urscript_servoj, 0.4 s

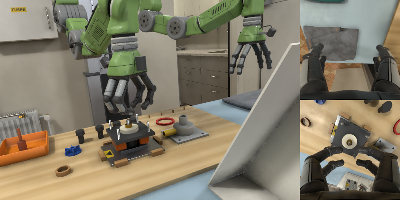R joints -8 26 17 68 123 145 13, 589 -127 118, 0 0 -100, -45 89 0, 29, tips 19 -23 130, 18 23 130, -18 22 130, -18 -22 131. L joints 25 -8 70 50 122 145 -173, 478 386 153, 0 0 -100, 0 -100 0, 126, tips 18 74 147, 18 -74 147, -18 -74 147, -18 74 147. Torso joints 807. Base. Camera 1091 -290 280, -89 38 -25, 41 91 -9
servoj([-0.1352, 0.4504, 0.2976, 1.1953, 2.1409, 2.5272, 0.2318]) # right
rq_move(196) # right
set_thumb([0.019, -0.023, 0.130]) # right
set_index([0.018, 0.023, 0.130]) # right
set_middle([-0.018, 0.022, 0.130]) # right
set_ring([-0.018, -0.022, 0.131]) # right
servoj([0.4440, -0.1465, 1.2210, 0.8683, 2.1353, 2.5283, -3.0211]) # left
rq_move(0) # left
set_thumb([0.018, 0.074, 0.147]) # left
set_index([0.018, -0.074, 0.147]) # left
set_middle([-0.018, -0.074, 0.147]) # left
set_ring([-0.018, 0.074, 0.147]) # left
set_torso([0.807])
set_base([0.000, 0.000, 0.0000])

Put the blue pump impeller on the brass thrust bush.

servoj([-0.1125, 0.4102, 0.3379, 1.2193, 2.0938, 2.5803, 0.2085]) # right
rq_move(192) # right
set_thumb([0.019, -0.024, 0.130]) # right
set_middle([-0.018, 0.023, 0.130]) # right
set_ring([-0.018, -0.023, 0.131]) # right
servoj([0.4438, -0.1491, 1.2232, 0.8698, 2.1345, 2.5293, -3.0217]) # left
